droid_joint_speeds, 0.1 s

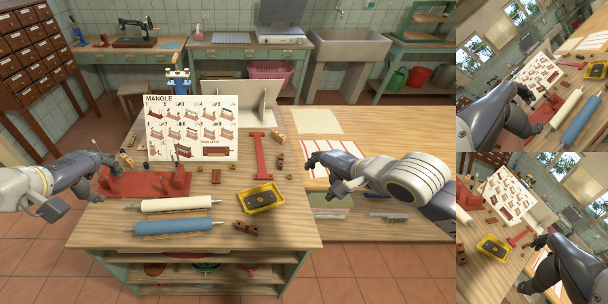R joints 79 75 -85 119 58 -57 25, 478 -246 273, 20 3 -98, 94 29 20, 80, tips 15 -1 125, 24 95 126, 6 94 126, -10 40 66, -21 39 60. L joints 82 47 -52 129 64 -87 2, 420 277 330, 28 -8 -96, -92 28 -29, 46, tips 15 -16 124, 24 -77 126, 6 -77 125, -10 -40 66, -21 -39 59. Torso joints 670. Base. Head 0 43. Camera 116 0 717, 73 0 -68, 0 -100 0

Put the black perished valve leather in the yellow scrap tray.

[0.69, 0.13, 0.36, 0.39, 0.67, 0.00, -0.42, 0.16, 0.000, 0.000, 0.000, 0.000, 0.000, 0.000, 0.000, 0.000, 0.000, 0.000, 0.000, 0.000, 0.000, 0.000, 0.000, 0.00, 0.00, -0.01, -0.01, -0.01, 0.01, -0.01, 0.52, 0.000, 0.000, 0.000, 0.000, 0.000, 0.000, 0.000, 0.000, 0.000, 0.000, 0.000, 0.000, 0.000, 0.000, 0.000, 0.001, 0.000, 0.000, 0.00, 0.00, 0.00]
